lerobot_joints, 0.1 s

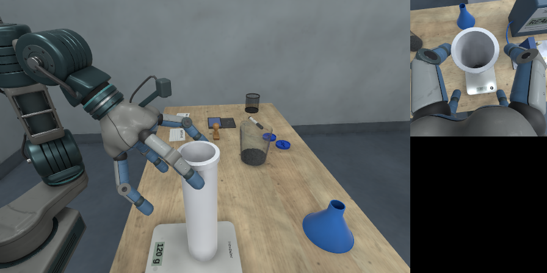R joints 19 122 -3 96 -43 52 133, 8 -429 1162, -6 -59 -81, -63 65 -42, 141, tips 0 -80 157, 80 0 157, 0 80 158, -80 0 158. Torso joints 573. Camera -311 -481 1421, 87 -2 -50, -3 -100 -3
{"j1.pos": 19.4, "j2.pos": 121.8, "j3.pos": -3.2, "j4.pos": 95.5, "j5.pos": -43.0, "j6.pos": 52.3, "j7.pos": 133.4, "grip.pos": 88, "thumb_x.pos": 0.0, "thumb_y.pos": -80.1, "thumb_z.pos": 157.3, "index_x.pos": 79.9, "index_y.pos": 0.0, "index_z.pos": 157.4, "middle_x.pos": 0.0, "middle_y.pos": 79.9, "middle_z.pos": 157.5, "ring_x.pos": -79.5, "ring_y.pos": 0.0, "ring_z.pos": 157.5, "t1.pos": 572.8}

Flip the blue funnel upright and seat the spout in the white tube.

{"j1.pos": 22.0, "j2.pos": 123.7, "j3.pos": -7.9, "j4.pos": 100.5, "j5.pos": -47.1, "j6.pos": 52.2, "j7.pos": 132.8, "grip.pos": 91, "thumb_x.pos": 0.0, "thumb_y.pos": -83.2, "thumb_z.pos": 157.3, "index_x.pos": 82.9, "index_y.pos": 0.0, "index_z.pos": 157.4, "middle_x.pos": 0.0, "middle_y.pos": 82.1, "middle_z.pos": 157.5, "ring_x.pos": -83.5, "ring_y.pos": 0.0, "ring_z.pos": 157.5, "t1.pos": 572.9}
